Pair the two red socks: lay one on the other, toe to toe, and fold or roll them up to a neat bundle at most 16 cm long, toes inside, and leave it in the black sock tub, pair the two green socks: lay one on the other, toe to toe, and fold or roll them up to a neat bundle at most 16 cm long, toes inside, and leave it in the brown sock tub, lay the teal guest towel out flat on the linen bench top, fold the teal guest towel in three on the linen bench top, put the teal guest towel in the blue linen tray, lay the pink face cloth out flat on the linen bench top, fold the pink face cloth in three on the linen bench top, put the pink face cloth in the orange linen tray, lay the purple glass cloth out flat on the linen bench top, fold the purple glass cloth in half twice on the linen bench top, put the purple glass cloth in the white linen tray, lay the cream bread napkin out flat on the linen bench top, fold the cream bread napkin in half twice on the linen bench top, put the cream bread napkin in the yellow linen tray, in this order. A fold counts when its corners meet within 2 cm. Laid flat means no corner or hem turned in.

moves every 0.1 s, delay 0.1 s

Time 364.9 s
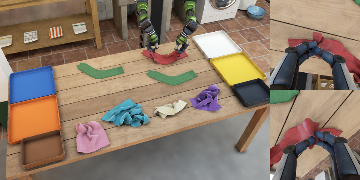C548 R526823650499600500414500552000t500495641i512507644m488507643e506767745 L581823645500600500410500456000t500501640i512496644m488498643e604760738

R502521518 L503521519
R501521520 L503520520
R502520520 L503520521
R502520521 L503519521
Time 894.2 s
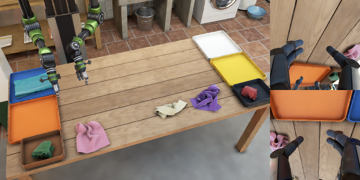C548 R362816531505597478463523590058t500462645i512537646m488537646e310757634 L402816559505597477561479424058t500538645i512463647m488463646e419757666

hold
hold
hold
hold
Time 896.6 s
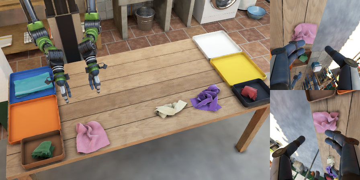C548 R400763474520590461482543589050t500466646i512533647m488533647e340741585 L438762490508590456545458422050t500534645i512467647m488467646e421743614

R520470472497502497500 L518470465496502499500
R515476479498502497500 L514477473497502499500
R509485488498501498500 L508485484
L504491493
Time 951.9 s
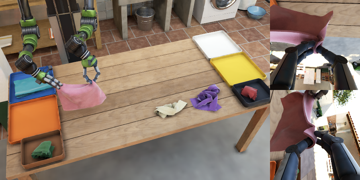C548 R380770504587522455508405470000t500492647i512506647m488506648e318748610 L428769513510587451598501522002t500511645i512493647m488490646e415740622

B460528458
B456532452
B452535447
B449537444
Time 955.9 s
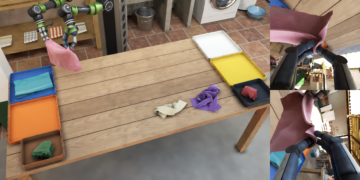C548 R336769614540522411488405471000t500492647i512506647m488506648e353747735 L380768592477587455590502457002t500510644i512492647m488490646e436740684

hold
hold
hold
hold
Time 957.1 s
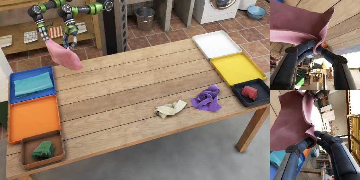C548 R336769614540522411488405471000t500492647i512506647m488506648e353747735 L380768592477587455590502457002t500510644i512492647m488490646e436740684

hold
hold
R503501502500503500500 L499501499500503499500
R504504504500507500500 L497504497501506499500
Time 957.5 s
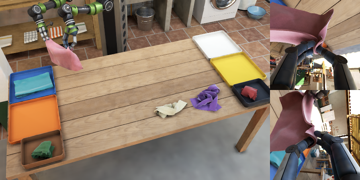C548 R336769614540522411488405471000t500492647i512506647m488506648e353747735 L380768592477587455590502457002t500510644i512492647m488490646e436740684

R507507507501511500500 L494507494502510498500
R509509509501515499500 L492510493502513497500
R510510509501517499500 L490512492502515497500
R511511509501518499500 L489513491502516497500
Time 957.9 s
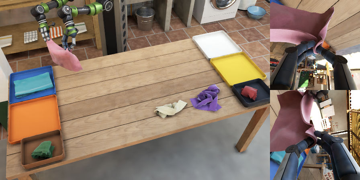C548 R338771616531522408485405472000t500492647i512506647m488506648e357749740 L378770590475588459586501449002t500510644i512492647m488490646e436739683

R510511509501518499500 L489513491502516497500
R511511510501518499500 L489513490502516497500
R511511510501518499500 L490513491502516497500
R511511510501518499500 L490513491502517497500
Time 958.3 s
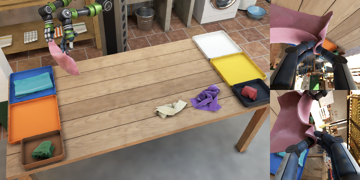C548 R340775618512523404478406474000t500492647i512506647m488506648e362751748 L374775587472590466575499434002t500510644i512492647m488490646e435738681

R511510509501518500500 L490513491502517497500
R511511509501518500500 L489512491502517496500
R510511509501519500500 L489513491503516496500
R510511509500519499500 L489513490503516497500
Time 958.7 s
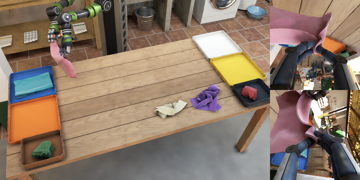C548 R343779621493525403473406478000t500492647i512505647m488506648e365752754 L371780584470592474562498421001t500510644i512492647m488490646e434736677

R510511509500518499500 L489513490502516497500
R510511509501518499500 L489512491502516497500
R510510508501517499500 L489512492502516497500
R509509508501516499500 L490510493502514497500
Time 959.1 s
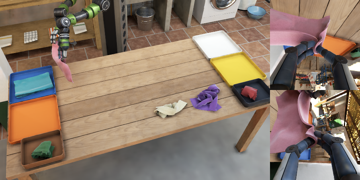C548 R345783623473526407468407483000t500492647i512505647m488506648e366752758 L367784581470594483547499412001t500510644i512492647m488490646e431732673

R508508507500513499500 L493509494501511498500
R506506505500510500500 L495506496501509498500
R504503504500506500500 L497504498
hold
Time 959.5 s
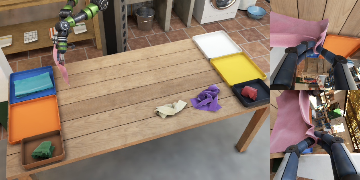C548 R347786626459527413465407488000t500493647i512505647m488506648e367752759 L364788579471595489534500406001t500510644i512492647m488490646e429728669

hold
hold
hold
hold
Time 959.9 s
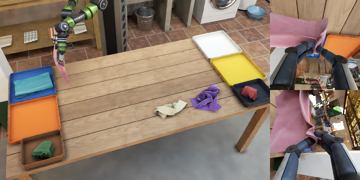C548 R348786626457527414465407489000t500493647i512505647m488506648e367752759 L363788578471595490532500405001t500509644i512492647m488490646e428727668

hold
hold
hold
R504505502 L505504502
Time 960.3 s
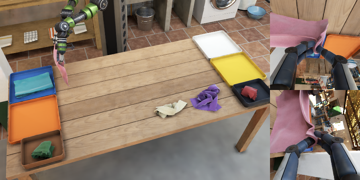C548 R348786626457527414465407489000t500493647i512505647m488506648e367752759 L363788578471595490532500405001t500509644i512492647m488490646e428727668

R508511504501500499500 L509510504
R514518507501500498500 L515517506500500499500
R519522508501500497500 L519522508501500498500
R523525510501500496500 L522524509
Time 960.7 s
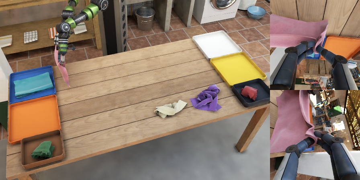C548 R349789627457528414464408488000t500493647i512505647m488506648e367752759 L365791579471595490532500405001t500509644i512492647m488490646e430729669

R525525510501500496500 L524525511501500498500
R527525510501500496500 L526524510500500498500
R527524510502500495500 L527523510500500497500
R528524510502500494500 L528522510
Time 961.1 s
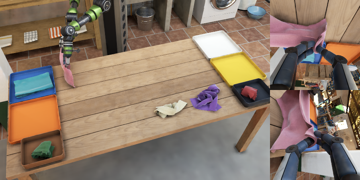C548 R357797630458531414460409487000t500493647i512505647m488506648e366752761 L373799582474596491532500405001t500509644i512492647m488490646e434733672

R529523510502499494500 L528521510501500498500
R529523510502499495500 L528521510501500498500
R529522510501500495500 L528521510501500498500
R529523510501500496500 L528522510500500498500
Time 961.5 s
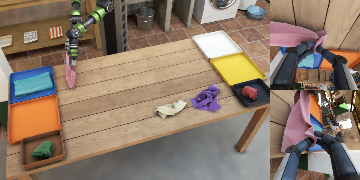C548 R366805633460535415455412485000t500493647i512505647m488506648e366752761 L381806585476597492532500405001t500509644i512492647m488490646e439737676

R528524509501500496500 L528523510500500498500
R527525509 L528524510
R527525509501500497500 L528524510501500498500
R527524510501499497500 L527524509
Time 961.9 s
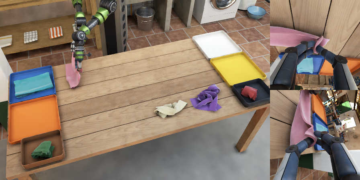C548 R375813635462537416451414484000t500493647i512505647m488506648e366752760 L390814588478597492532500405001t500509644i512492647m488490646e444740679

R526524510501499496500 L527524510
R526525510501499496500 L527525509500500498500
R527525509501500497500 L527525510
R528524509501500497500 L527524510500500498500
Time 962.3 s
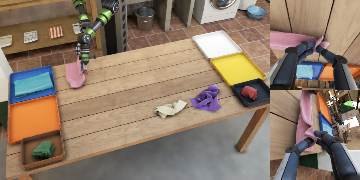C548 R383821638463540416448416483000t500493647i512505647m488506648e367752758 L399822591480598493532500405001t500509644i512492647m488490646e448743682

R528523509501500497500 L528523510
R528523510502500497500 L528523510500500498500
R529521510501500496500 L528522510
R529520510501499496500 L529522510501500498500
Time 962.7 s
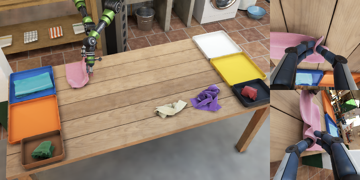C548 R392829641464542416445418482000t500493647i512505647m488506648e369751754 L408830594481598493532500405001t500509644i512492647m488490646e451745685

R530518511501499496500 L530521510
R531516511 L531518510501500498500
R531514512502500497500 L532516511500500498500
R531511511502500497500 L531513511500500497500
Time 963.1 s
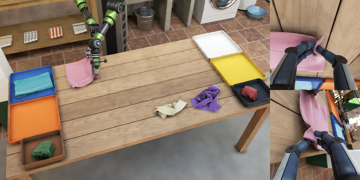C548 R402835644466544417443420481000t500493647i512505647m488506648e372751750 L417837597483598494532500405001t500509644i512492647m488490646e455746688

R529508511501500497500 L529511510500500497500
R524505509501500497500 L524508509
R518503507 L519505507501500498500
R511502505 L511503505
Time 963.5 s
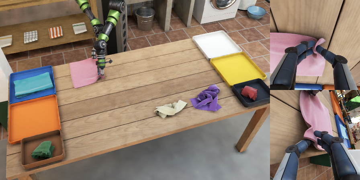C548 R411839647467546417440422480000t500492647i512505647m488506648e376750747 L427841600486599495532500405001t500509644i512492647m488490646e458748691

L506501503
L502500502
hold
hold
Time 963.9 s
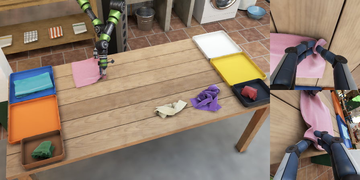C548 R414839648468547418439423480000t500492647i512505647m488506648e377750746 L430842601487599496532500405001t500509644i512492647m488490646e459748692

hold
hold
L499499501
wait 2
R504500500 L503500499500500499500
R508500498 L507500497
R514500496 L513500496500500497500
R518500496 L518501496501500496500
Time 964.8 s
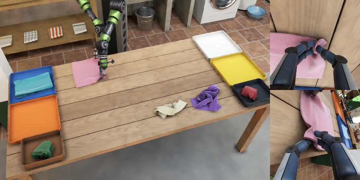C548 R415839648468547418439423480000t500492647i512505647m488506648e378750746 L430842600487599496532500405001t500509644i512492647m488490646e459748692

R522501497 L521501497501500495500
R523501499 L523501498501500495500
R523501501 L523502501501500495500
R523501503 L523502503501501495500
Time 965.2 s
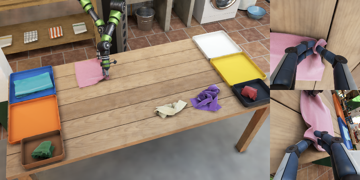C548 R421840647468547418440423480000t500492647i512505647m488506648e383748741 L437843599492600497532500405001t500509644i512492647m488490646e460748691

R519500504 L519502504501500496500
R514500504 L514502504
R508500503 L508501504
L504501503501500499500
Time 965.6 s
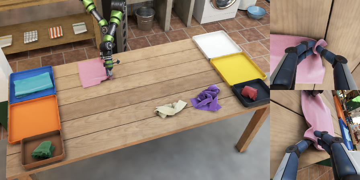C548 R428840648468547418440423480000t500492647i512505647m488506648e388747738 L443843600496600498532499405001t500509644i512492647m488490646e461748691

hold
hold
hold
R501499502t500511495 L501501498t500495498
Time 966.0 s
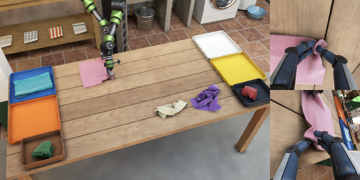C548 R429840648468547418439423480000t500492647i512505647m488506648e388747738 L444843600497600499532500405001t500509644i512492647m488490646e461748691

Rt500505496i500498498m500496497 L503501494t500502500i500499499m500496500
R501499503t500494498i500508499m500507498 L504501491t500516501i500484500m500485501
R501500503t500486499i500515500m500514499 L504501489t500525501i500475500m500478501
R501500503t500485500i500516500m500516500 L503500488t500524501i500474500m500478501
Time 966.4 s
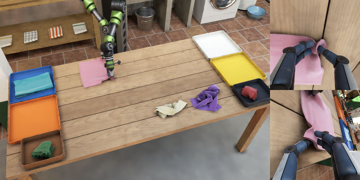C548 R429840648468547418439423480001t500490645i512508646m488508646e388747738 L445844598497600499532500405016t500517645i512486647m488482646e461747689

Rm500511500 L502499489t500514500i500478499m500482500
R501499502t500496500i500505500m500505500 L502499493t500506500i500485499m500487500
R500499502m500501500 Lt500503500i500489499
Lt500501500i500494499
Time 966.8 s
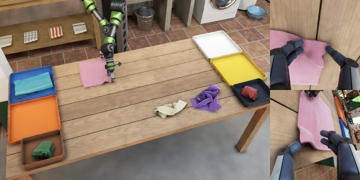C548 R430840649468547418439423480027t500477646i512521646m488521646e388747738 L446844594497600499532500405057t500536645i512461646m488462646e460746685

Lt500493499i500504500m500504500
Lt500483496i500515499m500514498
Lt500475492i500523497m500522496
Lt500478493i500521497m500521496
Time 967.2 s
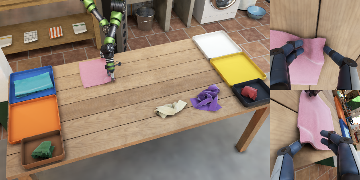C548 R430840649468547418439423480027t500477646i512522647m488521646e388747738 L446844594497600499532500405041t500526643i512467645m488468646e460746685

Lt500489498i500513499m500512499
Lt500522506i500488503m500487503
hold
hold
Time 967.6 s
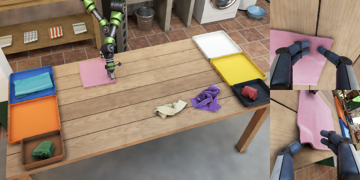C548 R429840649468547418439423480027t500477646i512522647m488521646e388747738 L446844594497600499532500405029t500522643i512476645m488475645e460746685

R499499502 Li500493501
Li500495500
hold
Li500497500
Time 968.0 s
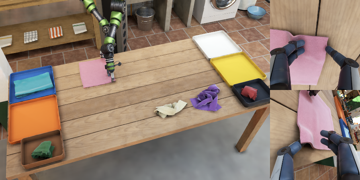C548 R429840649468547418439423480027t500477646i512522647m488521646e388747739 L446844594497600499532500405052t500535645i512466646m488466646e460746685

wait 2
Li500499501
R501500503 L500498501
R505500507 L500496501
R510499512 L501493501499500501500
R514498517 L501489501
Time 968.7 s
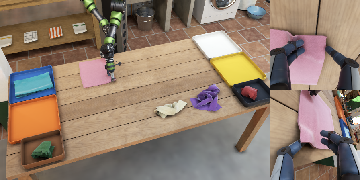C548 R430840650468547418439423480027t500477646i512522647m488521646e388747739 L446843594497600499532500405053t500535645i512464647m488466646e460746685

R516497521 L502485501499500502500i500501499
R515496524 L502480501499500503500
R513494526 L503478503499500503500
R510490526 L503475504499500504500i500501500
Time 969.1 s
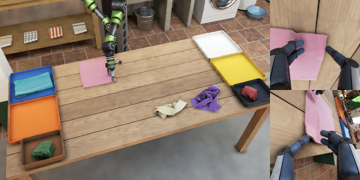C548 R435840656468547418440423480027t500477646i512522647m488521646e389747741 L447839594494600498532500405053t500535645i512465646m488466646e462747688

R508487525 L503475505498500505500
R505485523 L503476506498500505500
R504485519 L502479506499500504500
R502487515 L502482505499500503500
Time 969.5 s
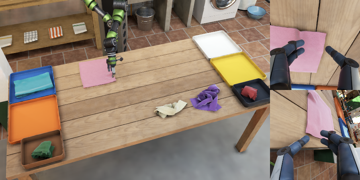C548 R438836664468547418439423480027t500477646i512522647m488521646e385749746 L448831595489599496532500405053t500535645i512466646m488466646e464749694

R501490510 L501487504
hold
hold
hold
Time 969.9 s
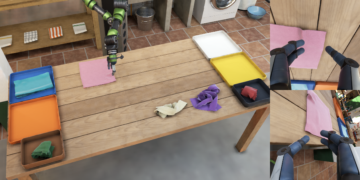C548 R438833667468547418439423480027t500477646i512522647m488521646e382750749 L448827596487599495532500405052t500535645i512466646m488466646e465750697

hold
hold
B500497506
B501491517
B502484530
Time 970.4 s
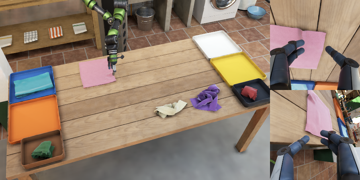C548 R439833667469547417440423479027t500477646i512522647m488521646e382750749 L450827597487599495533500406052t500535645i512466646m488466646e465750698

B503478541
R497499502 B505472550
B506468559
B506464566
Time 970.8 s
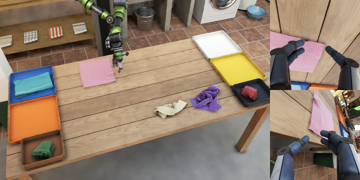C548 R440833672480547414443423471027t500477646i512522647m488521646e374750746 L460827604488599494545500411052t500535645i512466646m488466646e462750705

B506462571
B507460575
B508460576
B508460575
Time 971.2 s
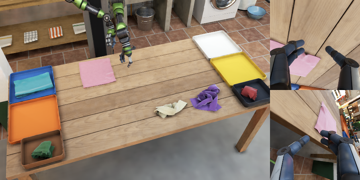C548 R441833681500547412451423459027t500477646i512522647m488521646e361750739 L476827618490599491564500423052t500535645i512466646m488466646e456750717

B507461572
B506464568
B506468561
B505472552
